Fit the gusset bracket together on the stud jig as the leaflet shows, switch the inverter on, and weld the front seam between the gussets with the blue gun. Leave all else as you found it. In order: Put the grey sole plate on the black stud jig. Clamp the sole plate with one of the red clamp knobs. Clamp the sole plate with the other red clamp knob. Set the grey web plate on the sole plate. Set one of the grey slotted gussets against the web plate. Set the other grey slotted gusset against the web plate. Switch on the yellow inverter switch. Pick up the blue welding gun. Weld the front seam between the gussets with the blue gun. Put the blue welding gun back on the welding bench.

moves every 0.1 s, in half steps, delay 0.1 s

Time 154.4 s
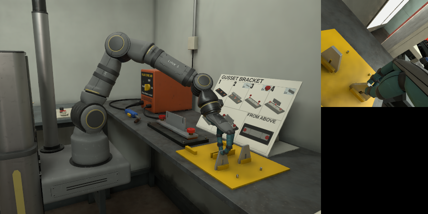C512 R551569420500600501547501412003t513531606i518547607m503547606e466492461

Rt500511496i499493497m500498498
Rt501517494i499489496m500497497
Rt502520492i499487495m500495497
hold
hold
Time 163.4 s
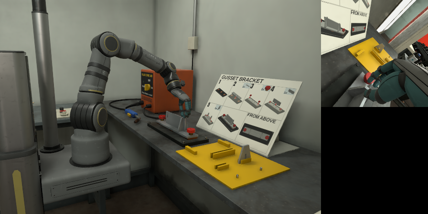C512 R528560495505600499551497414023t512522604i520556605m503558606e451490471

Rt500499500
Rt500503501i499500500
Rt500504501
Rt500504500
hold
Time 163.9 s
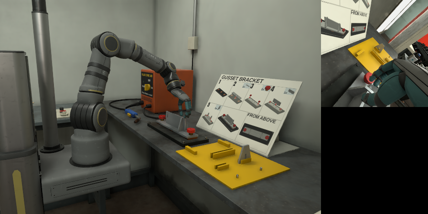C512 R528560495505600499551497414026t513519605i518558605m503557605e451490471

Rt500503500
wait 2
R506490490
R514472479
R531466454500502502500
R550474430501504504500t500499500
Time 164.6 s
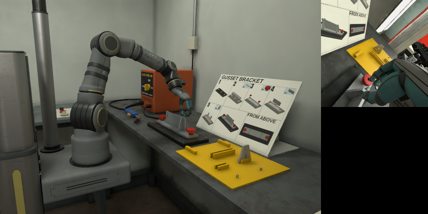C512 R530557492505600499550497414023t513522605i518557605m503557605e451489469

R569488403501504506500
R583498386501506506500
R589502374501504506500
R593504371501504504500
R593508371
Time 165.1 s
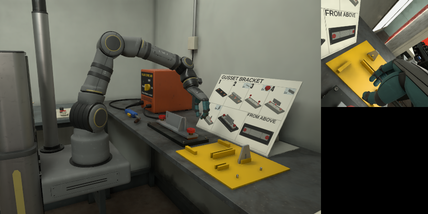C512 R546556470500600500548500412024t513521605i518557605m503557605e458491468

R595512371500502502500
R591516374
R588518376
R580520388
R570518401
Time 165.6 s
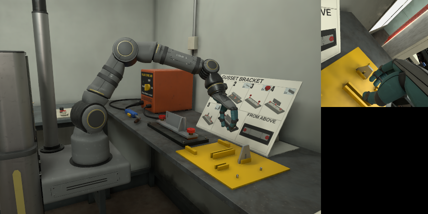C512 R564559444498600500547501411024t513521605i518557605m503557605e473497467

R558516420
R546512437
R529508457
R515502476
hold
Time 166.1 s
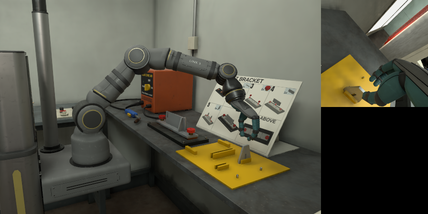C512 R573561431499600500547501412024t513521605i518557605m503557605e481502464

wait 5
R500500502
hold
hold
hold
R497512503
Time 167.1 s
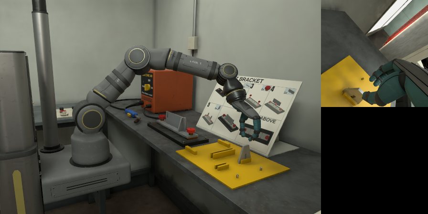C512 R573561431499600500547500412024t513521605i518557605m503557605e482503463

R495524503502500498500
R495536503
R496538501
R498534500
R498528500
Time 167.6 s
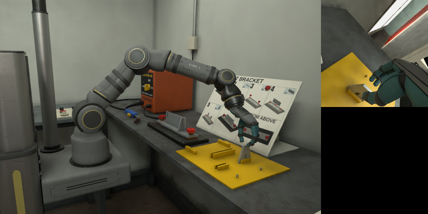C512 R572568431500600501547500412024t513521605i518557605m503557605e482503464

R500516500
R500508500
hold
hold
Rt500503500i500498500m500497500
Rt500505500i500496500m500494500
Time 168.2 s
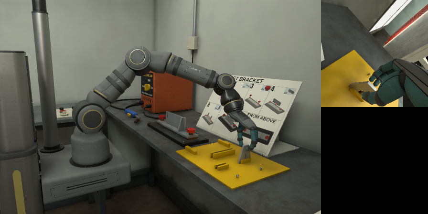C512 R572570431500600501547500412023t513522605i518557605m503557606e482503465

Rt500505500i500496500
Rt500505500i500495500m500494500
Rt500505500i500495500m500494500
Rt500505500i500495500m500494500
Rt500505500i500495500m500494500
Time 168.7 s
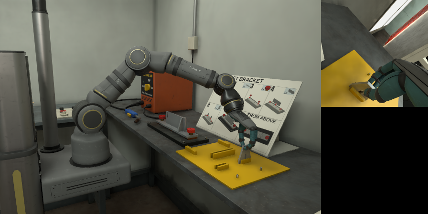C512 R572570431500600501547500412007t513529605i518550605m503547606e482503465

Rt500505500i500495500m500494500
Rt500500499i500495500m500499499
Ri500495500
Rt500509497i500497498m501495497
Rt501516495i499494497m501493498
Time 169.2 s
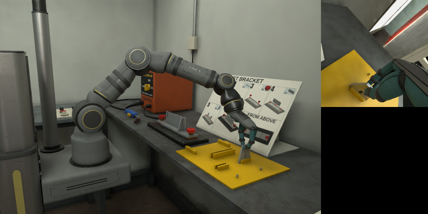C512 R572570431500600501547500412003t513529605i518545606m503545605e482503465

Rt502521493i499492495m501492497
Rt502519493i499491496
R500496500
R500482502i499490496
R499466504
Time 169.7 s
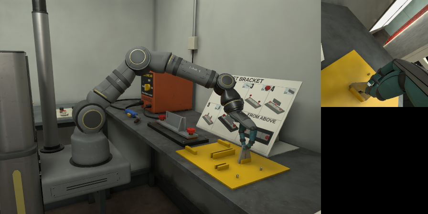C512 R572569431500600501547500412001t513532605i517546605m504545606e482503465

R496444509
R486434519
R468436542
R449448566
R432458591
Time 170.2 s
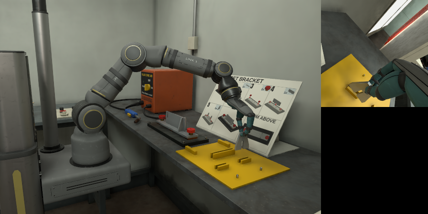C512 R568558437501600501547500412000t514532605i517546605m504545606e476498465

R420464601
R417464606
R417466606498500502500t500517493i500489495
R419468606
R417470606
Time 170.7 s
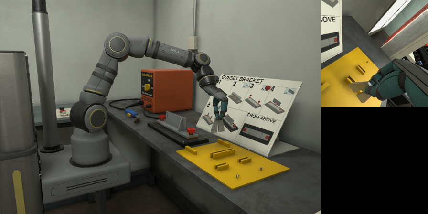C512 R551550459501600500547500412000t514532605i517546605m504545606e460491466

R419470606500500502500
R421472607
R425476608
R426482612
R429488616
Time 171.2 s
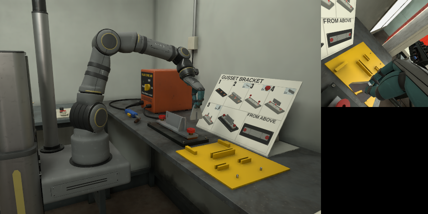C512 R535545482500600500547500412000t514532604i517546605m504545606e452488465

R432494619
R434496621
R436498620
R439498614
R445500604
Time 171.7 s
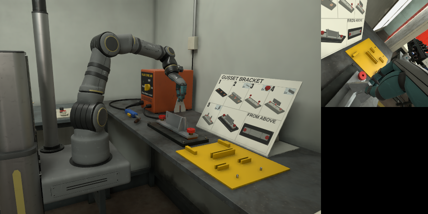C512 R521544507500600500547500412000t514532604i517546605m504545606e451491473

R454500590
R461502576500498502500
R474508557
R481512537
R492512518
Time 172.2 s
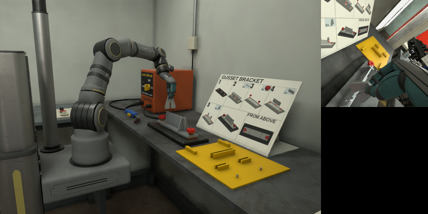C512 R513545522500600500548500412000t514532604i517546605m504545606e451495481

hold
hold
hold
Rt499516494
hold
hold
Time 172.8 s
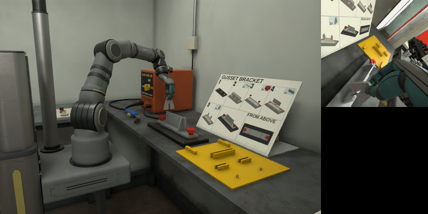C512 R512546523499600500548500412000t513532605i517546605m504545606e451496482

R502498498
R503498495
hold
hold
hold
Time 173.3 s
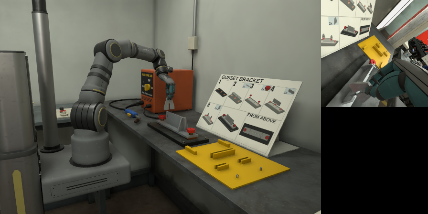C512 R513546523499600500548500412001t513532605i517546605m504545606e451495482

hold
R498502498498492500500
R496504499497484503500
R496504499497478503500
R498504498497480503500
R500504498
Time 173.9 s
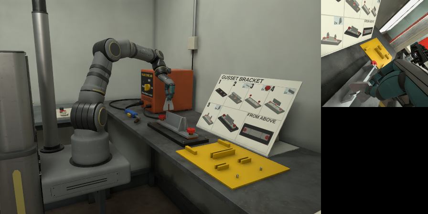C512 R512547523498600498556499417001t513532605i517546605m504545606e450494480

R500508500
R502514500500498500500
R502522498
R502526498
R500528498
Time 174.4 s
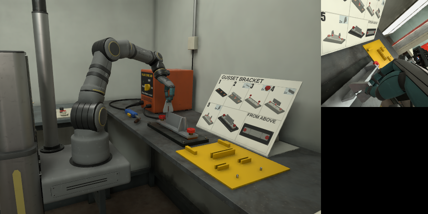C512 R512550523498600497559499419001t513532605i517546605m504545606e449494480

R500524498
R500518500
R502510500
hold
R502500498
